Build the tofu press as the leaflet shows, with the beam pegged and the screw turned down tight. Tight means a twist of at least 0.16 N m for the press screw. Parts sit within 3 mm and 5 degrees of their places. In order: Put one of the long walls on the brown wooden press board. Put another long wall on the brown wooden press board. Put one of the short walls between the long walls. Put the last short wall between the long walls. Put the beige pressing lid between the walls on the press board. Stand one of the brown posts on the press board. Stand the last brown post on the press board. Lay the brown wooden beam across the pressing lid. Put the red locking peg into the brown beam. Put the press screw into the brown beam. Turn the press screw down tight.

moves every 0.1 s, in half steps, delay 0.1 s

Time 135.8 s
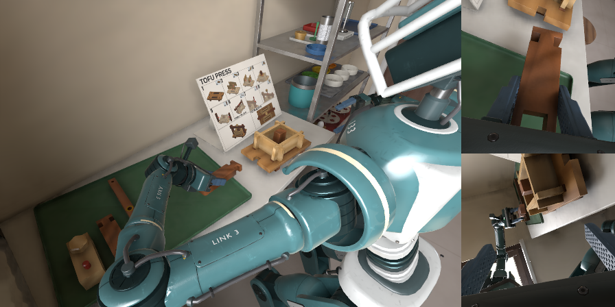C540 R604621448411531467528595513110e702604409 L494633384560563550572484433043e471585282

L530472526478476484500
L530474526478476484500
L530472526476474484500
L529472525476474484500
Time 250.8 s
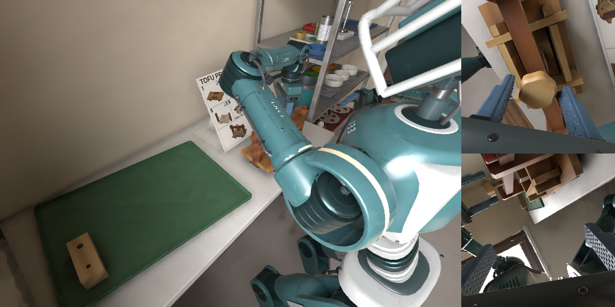C540 R608617448416531455534594501110e703591415 L550611440500600501485499599057e507551380

L500500500500502500495
hold
L500500500500500500495
hold
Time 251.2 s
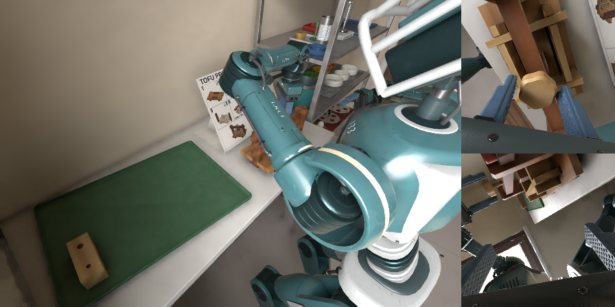C540 R608617448416531455534594501110e703591415 L550611440500600501486499599048e507551380

L500500500500500500495
hold
L500500500500500500495
hold
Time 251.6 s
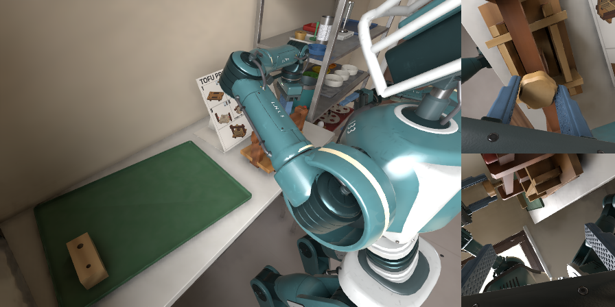C540 R608617448416531455534594501110e703591415 L550611440500600501485499599041e507551380

L500500500500500500495
hold
L500500500500508500495
L500500500500546500500
L500500500500584500500
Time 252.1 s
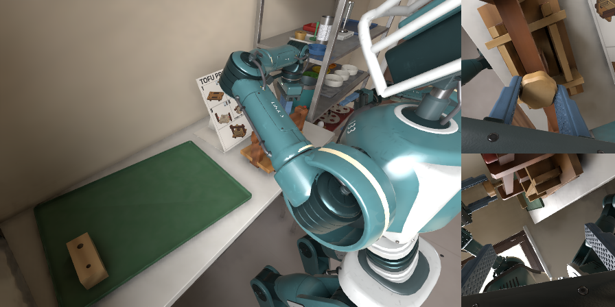C540 R608617448416531455534594501110e703591415 L550611440500600501491499600041e507551380

L500500500500604500500
L499502502500610500500
L499500502500608500500
L499500502500608500500
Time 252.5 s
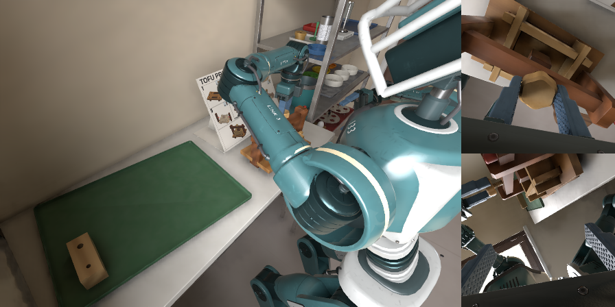C540 R608617448416531455534594501110e703591415 L550612441501600500562499578041e505555380

L502500501500610500500
L502500501500610500500
L502502501500610500500
L501502498500610500500
